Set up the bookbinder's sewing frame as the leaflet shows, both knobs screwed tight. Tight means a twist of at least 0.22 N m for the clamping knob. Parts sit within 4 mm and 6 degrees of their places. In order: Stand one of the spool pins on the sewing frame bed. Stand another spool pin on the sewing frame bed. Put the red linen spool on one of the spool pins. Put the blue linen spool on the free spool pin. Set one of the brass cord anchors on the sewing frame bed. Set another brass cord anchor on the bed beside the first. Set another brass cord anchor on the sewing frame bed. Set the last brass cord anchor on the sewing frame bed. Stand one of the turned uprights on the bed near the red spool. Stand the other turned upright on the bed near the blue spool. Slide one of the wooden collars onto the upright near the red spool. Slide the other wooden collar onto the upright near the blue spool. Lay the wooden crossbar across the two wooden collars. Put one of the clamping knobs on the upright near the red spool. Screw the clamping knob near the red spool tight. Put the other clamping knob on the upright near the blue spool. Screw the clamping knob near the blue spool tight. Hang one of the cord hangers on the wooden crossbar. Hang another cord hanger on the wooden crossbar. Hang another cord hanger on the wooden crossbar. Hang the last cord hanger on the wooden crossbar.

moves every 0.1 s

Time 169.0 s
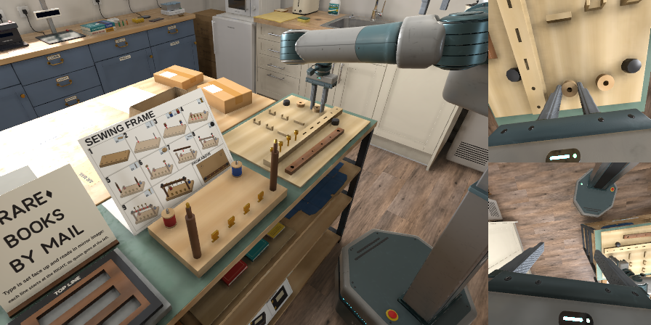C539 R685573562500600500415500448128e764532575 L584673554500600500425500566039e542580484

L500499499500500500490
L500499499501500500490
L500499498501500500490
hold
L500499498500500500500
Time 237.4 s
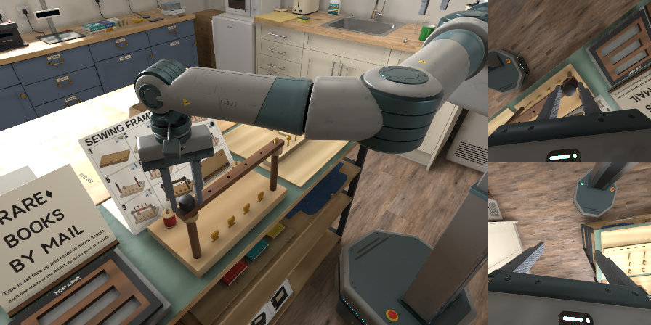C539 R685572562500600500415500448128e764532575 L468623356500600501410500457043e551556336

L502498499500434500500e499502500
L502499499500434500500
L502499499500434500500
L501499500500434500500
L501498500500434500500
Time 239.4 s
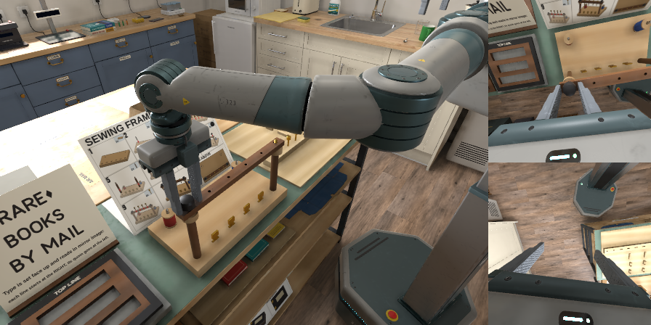C539 R685572562500600500415500448128e764532575 L468623356500600499568500573043e550556336

L501498499500499500460
L501498499500500500460
L501499500500500500460
L502499500500500500490
L502499500500502500490
L502499500500514501490
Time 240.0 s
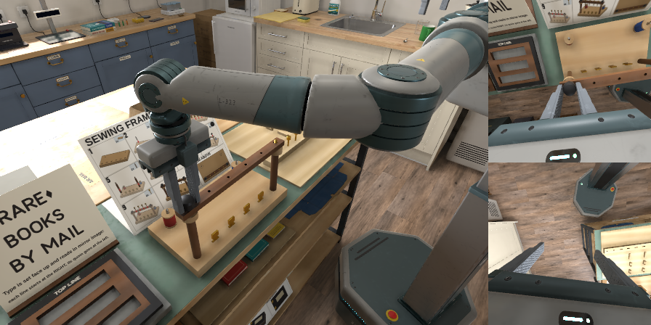C539 R685572562500600500415500448128e764532575 L468623356501600499568500573033e550556336

L501499500501529500500e501502500
L501499500501545500500
L501499500500556500500
L501499500500563500500e500502500
L502499500500566500500
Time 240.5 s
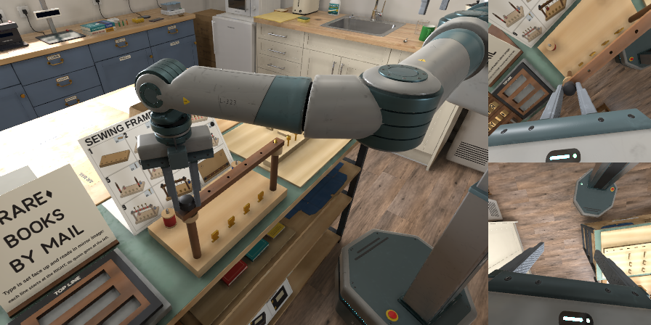C539 R685572562500600500415500448128e764532575 L468623356500600499599500517033e551556336

L502499499501566500500
L502499499500566500500
L502499499500566500500e499502500
L502499500500566500500
L501499500500566499500
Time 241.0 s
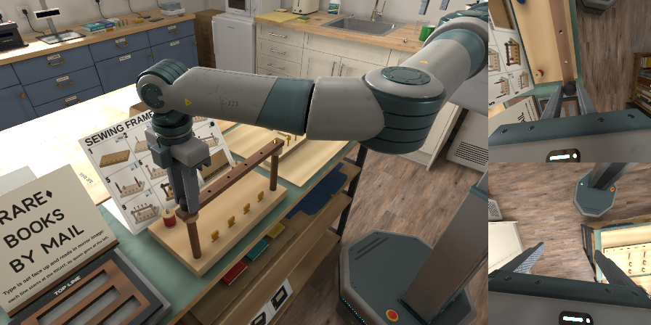C539 R685573562500600500415500448128e764532575 L468623356499600500568501427033e551557336

L501499500500566499500
L502499500500567500500
L502499500500567500500e498502501
L502499499500566500500
L502499499499566500500
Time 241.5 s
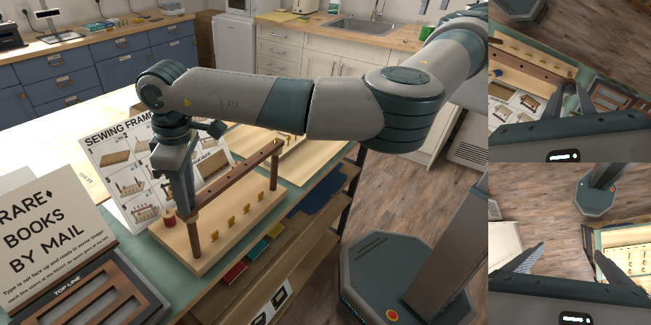C539 R685573562500600500415500448128e764532575 L468623356500600501476501403033e551557336

L502499500499566500500
L502499500499566500500e499501501
L502499499500566500500
L501499499500566500500
L501499499500566500500
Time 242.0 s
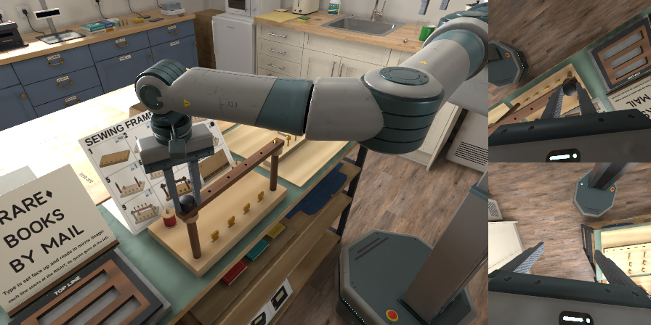C539 R685572562500600500415500448128e764532575 L468623356500600501406500467033e551557336

L502499500499566500500e499501501
L502499500500567501500
L502499499500567500500
L501499499500566500500
L501499499500566500500e499501501
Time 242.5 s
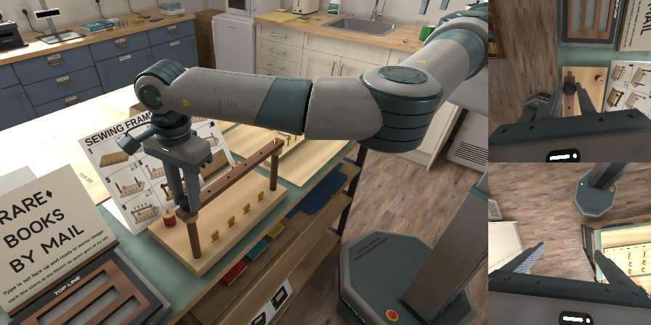C539 R685572562500600500415500448128e764532575 L468623356501600500421500561033e551556336

L501499499500566500500
L502499499500565501500
L502499500500558501500
L502499500500548501500
L501499500500531500500
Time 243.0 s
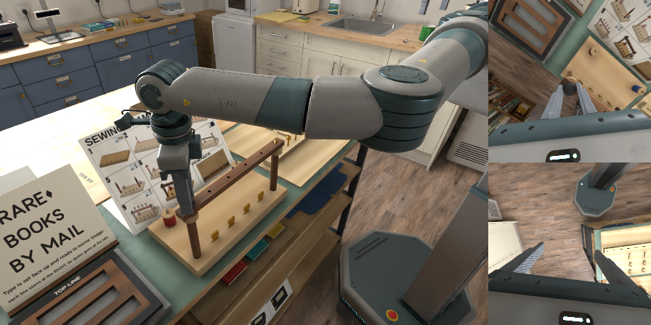C539 R685573562500600500415500448128e764532575 L468623356500600500499500600033e551556336

hold
hold
hold
hold
L501499499500500500514
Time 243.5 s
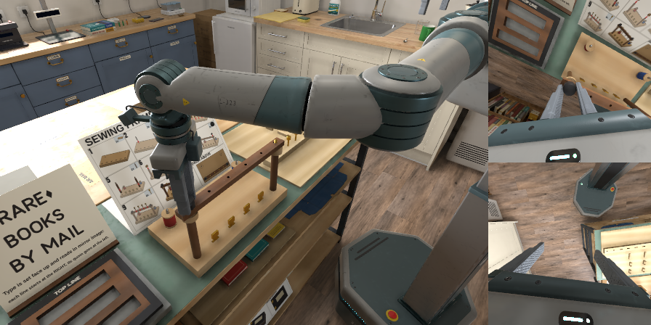C539 R685572562500600500415500448128e764532575 L468623356501600500512500599033e550556336

L501499499500500500510
hold
hold
L502498500500498500500
L502498500500486501500e500505499
L502499500500471501500
